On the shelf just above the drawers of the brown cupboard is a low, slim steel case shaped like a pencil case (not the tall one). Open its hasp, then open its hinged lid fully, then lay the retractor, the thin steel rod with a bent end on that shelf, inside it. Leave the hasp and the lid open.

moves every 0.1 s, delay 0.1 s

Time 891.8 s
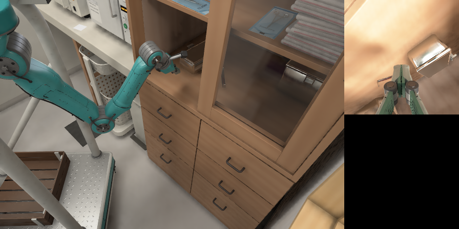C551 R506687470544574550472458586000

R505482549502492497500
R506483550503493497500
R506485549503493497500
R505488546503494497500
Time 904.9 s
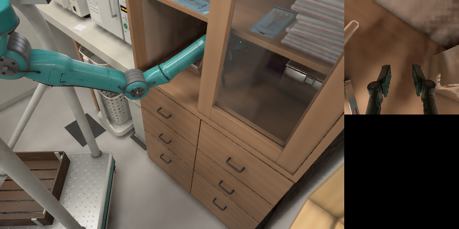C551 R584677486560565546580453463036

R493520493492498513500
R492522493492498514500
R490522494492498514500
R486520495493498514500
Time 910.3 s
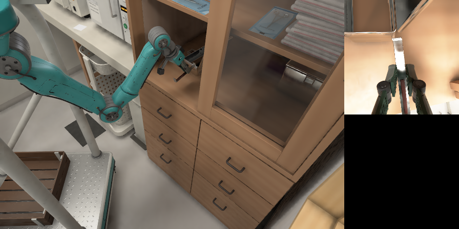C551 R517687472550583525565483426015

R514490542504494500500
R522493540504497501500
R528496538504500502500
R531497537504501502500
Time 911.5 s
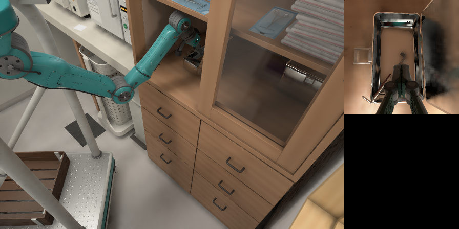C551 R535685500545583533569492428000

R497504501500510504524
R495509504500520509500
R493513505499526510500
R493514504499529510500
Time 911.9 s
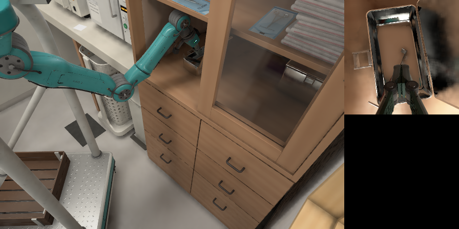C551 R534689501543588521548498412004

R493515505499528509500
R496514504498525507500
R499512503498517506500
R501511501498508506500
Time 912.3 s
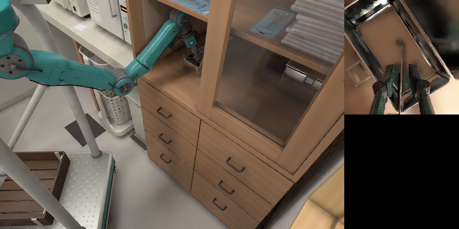C551 R533696503537593505514499401024

R502509500499503507500
R503507500499501507500
R503506499499500505500
R502504499500500504476
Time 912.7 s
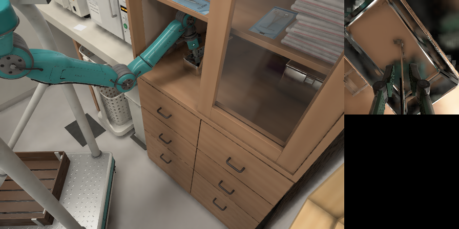C551 R534700504528596502511498401024

hold
hold
hold
hold
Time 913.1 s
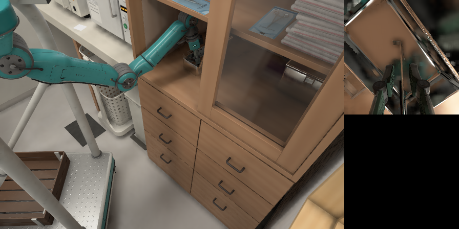C551 R534701504526597502511499401017

hold
hold
hold
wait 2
R501494499500499500500
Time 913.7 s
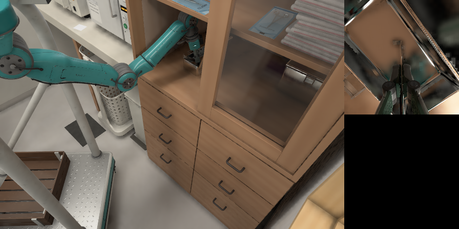C551 R534701504526597502511499401002

R504490500500497500500
R508491502501490499500
R512494504502483497500
R513498505504479494500
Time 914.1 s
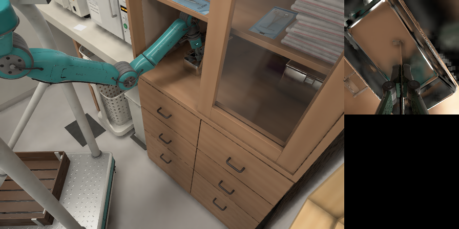C551 R537699505526596505522499402002

R511501504505478491500
R506505501506483488500
R502507500508489486500
R500509500509492486500
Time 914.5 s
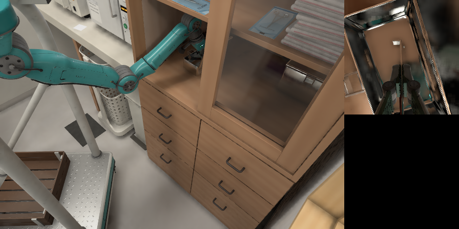C551 R542700506537591521549501413002

R499510500508493487500
R499509499506495489500
R499508499505497492500
R499506500504498495500
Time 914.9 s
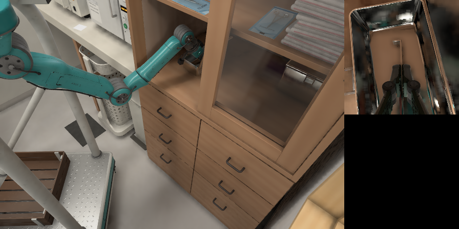C551 R542705506549580534557500418002

R500504500503499497500
R499502500501500498500
hold
hold
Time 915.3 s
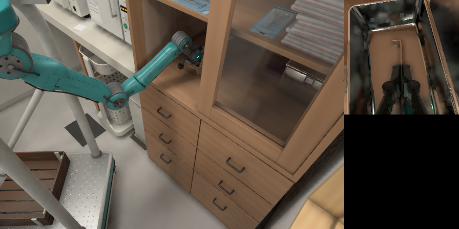C551 R542707507553576537558500418002

hold
R500499499500500500514
R500499499500500500509
R499498499
hold
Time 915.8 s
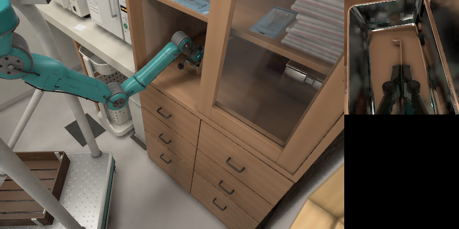C551 R542707506553577537558500418003

hold
hold
R498493499
R497483499
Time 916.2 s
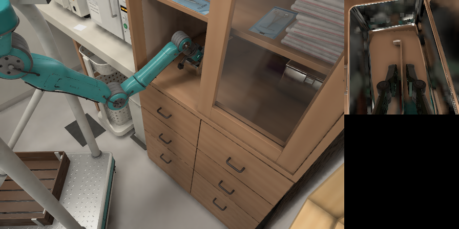C551 R542707506553577537558500418015

R496472498
R496466497500499500500
R493465496
R488465494500500499500
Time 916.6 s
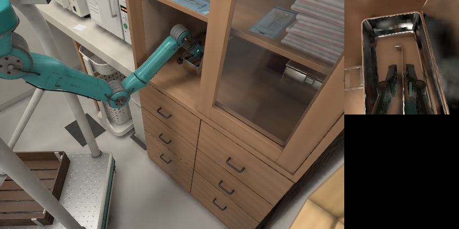C551 R541697506552576537558500419015

R479467491499500497507
R469471486499500496500
R463475482500500496529
R460478481500501496500
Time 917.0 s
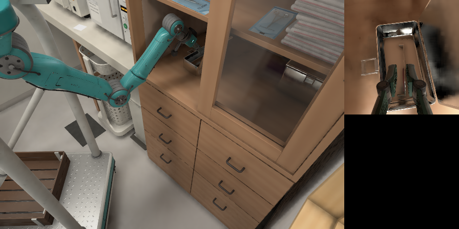C551 R530681501556574537558497419026

R462481483500501496523
R467486485500501497500
R478491489
R490496495
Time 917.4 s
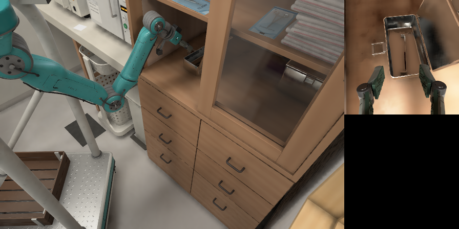C551 R514674494561571537557494418057

R497498499499500500500
hold
hold
hold
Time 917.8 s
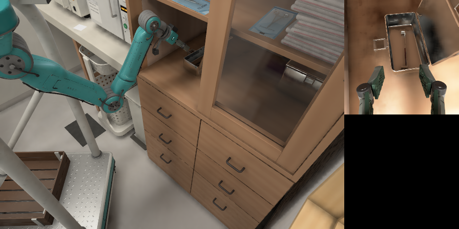C551 R513674494561571536557493418057

R500499499
hold
hold
hold
hold
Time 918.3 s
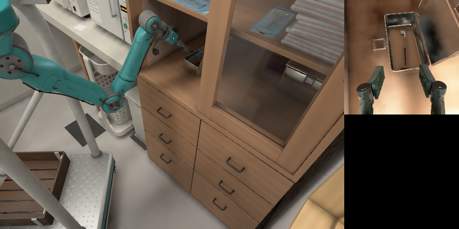C551 R513674494561571536557493418057

hold
hold
hold
hold
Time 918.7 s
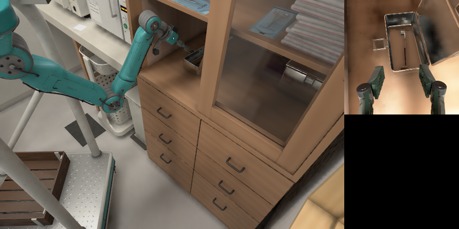C551 R513674494561571536557493418057

hold
hold
hold
hold
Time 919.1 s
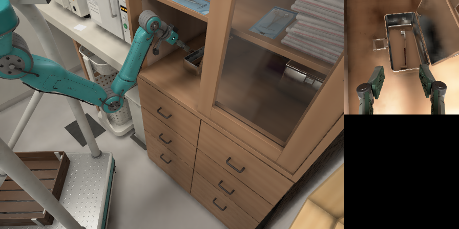C551 R513674494561571536557493418057

done
